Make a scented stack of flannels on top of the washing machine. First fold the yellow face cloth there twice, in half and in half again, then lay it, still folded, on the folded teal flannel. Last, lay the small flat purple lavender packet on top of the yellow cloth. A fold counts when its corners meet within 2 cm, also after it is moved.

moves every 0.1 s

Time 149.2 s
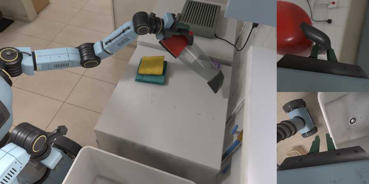C553 R431689315500600500589500454022e392634250 L558649453592531525533406492025e446675439

L498498515499488498500
L498498516499488498500
L499499517498488498500
L499500517498488498500
L500503517498488497500
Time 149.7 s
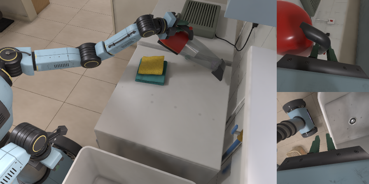C553 R431689315500600500589500454022e392634250 L558650462584530546533406501025e448673436

L501504518498488497500
L502505519498488497500
L502505519499488497500
L502505517499489497500
L502504514499491497500
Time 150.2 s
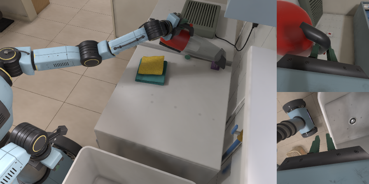C553 R431689315500600500589500454022e392634250 L559655472573528563529405508025e450666432

L501500507499495498500
L499497501
hold
hold
L500501500501500496500
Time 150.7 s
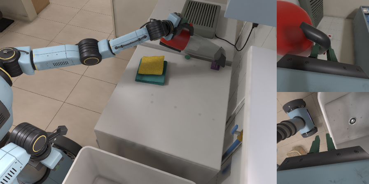C553 R431689315500600500589500454022e392634250 L560656474570529566529405511025e450662431

L501505501
L501507501500501497500
L500505501500501497500
L500506500
L500506501501500496500
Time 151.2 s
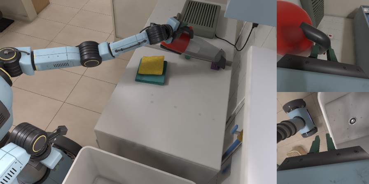C553 R431689315500600500589500454022e392634250 L561661475571526565527404509025e450667432

L499506501
L498504500
L495497497500499499500
L492493494500498501500
L490491492501497502500
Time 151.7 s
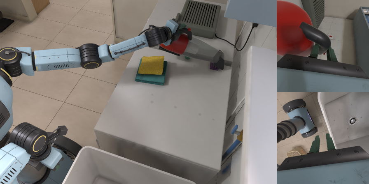C553 R431689315500600500589500454022e392634250 L558662474570527567528404509025e449671433

L490492492501497501500
L490492492501497501500
L489491490500496501500
L488491488500496501500
L489491488501496500500
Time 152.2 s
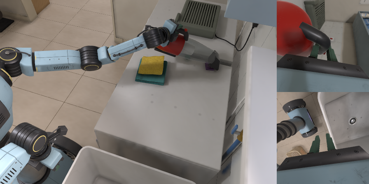C553 R431689315500600500589500454022e392634250 L553660469563530571532406511025e449673431

L490492489501496500500
L491492490501497500500
L494494493
hold
L499497500
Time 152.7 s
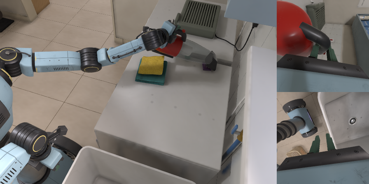C553 R431689315500600500589500454022e392634250 L550658465560530574534406511025e449674429

hold
L498496498500499499500
L493494491500497500500
L487493483500495501500
L484492478500494501500
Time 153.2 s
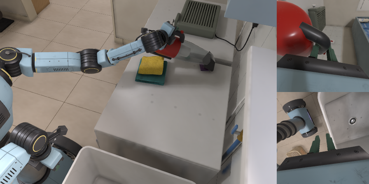C553 R431689315500600500589500454022e392634250 L546657461555532577535407513025e450673427

L484492478500494501500
L485492478500494501500
L485492478499494501500
L484493477499494501500
L483494476500495500500
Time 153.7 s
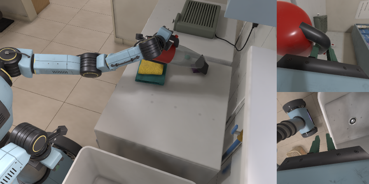C553 R431689315500600500589500454022e392634250 L538655449544535583538409519025e451672420

L483495475500496500500
L483495476500496500500
L483495475501496500500
L483495476501496500500
L485496478500497499500
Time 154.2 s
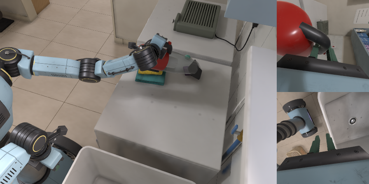C553 R431689315500600500589500454022e392634250 L529653436536536586538410522025e451674414

L488496482500497499500
L493496490
hold
L499497500
hold
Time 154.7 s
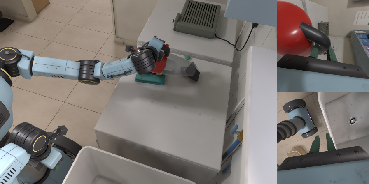C553 R431689315500600500589500454022e392634250 L526653432535537586538410523025e451674411

L500495499501500499500
L503487501501501500500
L506478504500503502500
L508473506500503502500
L508474510501504502500
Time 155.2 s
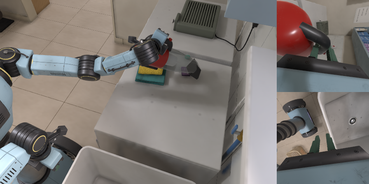C553 R431689315500600500589500454022e392634250 L530645435535539585544413522025e452667410

L506479521501505503500
L503483532500506504500
L502486538500506504500
L502487537500505504500
L501491534501505503500
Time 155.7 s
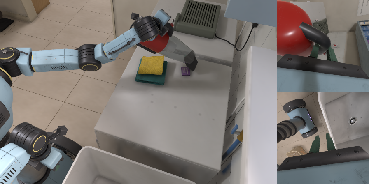C553 R431689315500600500589500454022e392634250 L532638453540544580555418517025e452660419

L500494531501505502500
L499497530501505501500
L498498529500505501500
L498499526501504502500
L498498521501503501500
